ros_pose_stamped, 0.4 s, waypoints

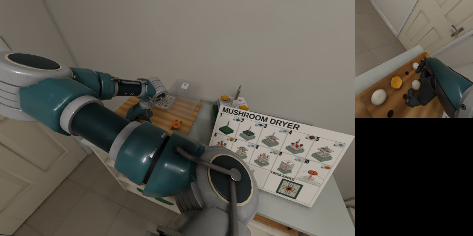R 407 -406 126, -3 -4 -100, 92 38 -4, 30, tips 16 16 107, 16 78 108, 6 43 74, -10 40 66, -21 39 60. Base. Head -68 45. Camera 84 -79 613, 26 -65 -71, -93 -37 0
pose: {position: {x: 0.4068, y: -0.4058, z: 0.1259}, orientation: {x: -0.555, y: -0.831, z: 0.024, w: 0.002}}
gripper: {position: 0.0303}
thumb: {thumb_x: 0.0164, thumb_y: 0.0156, thumb_z: 0.1070}
index: {index_x: 0.0158, index_y: 0.0782, index_z: 0.1080}
middle: {middle_x: 0.0063, middle_y: 0.0434, middle_z: 0.0740}
ring: {ring_x: -0.0096, ring_y: 0.0401, ring_z: 0.0659}
little: {little_x: -0.0210, little_y: 0.0390, little_z: 0.0595}
base: {forward: 0.0000, left: 0.0000, turn_left: 0.000}
head: {pan: -1.186, tilt: 0.785}

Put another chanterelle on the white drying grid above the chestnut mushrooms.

pose: {position: {x: 0.4042, y: -0.3910, z: 0.0781}, orientation: {x: -0.426, y: -0.905, z: 0.003, w: 0.004}}
thumb: {thumb_x: 0.0160, thumb_y: 0.0156, thumb_z: 0.1072}
index: {index_x: 0.0154, index_y: 0.0783, index_z: 0.1080}
middle: {middle_x: 0.0063, middle_y: 0.0435, middle_z: 0.0736}
ring: {ring_x: -0.0096, ring_y: 0.0405, ring_z: 0.0653}
little: {little_x: -0.0207, little_y: 0.0389, little_z: 0.0596}
